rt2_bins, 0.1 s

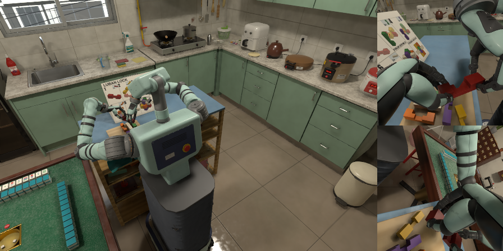R 387 55 153, 14 8 -99, -52 86 -1, 16, tips 13 23 104, 17 52 106, 3 52 105. L 453 89 154, -55 -33 -76, -50 86 -1, 16, tips 14 -24 104, 20 -51 105, 4 -52 105. Base. Camera -668 349 927, 65 -44 -62, -57 -82 -1

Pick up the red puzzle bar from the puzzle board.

0 128 128 128 127 128 128 198 129 127 128 128 129 128 128 129 128 128 128 128 128 128 128 252 128 128 128 128 128 128 128 128 128 128 128 128
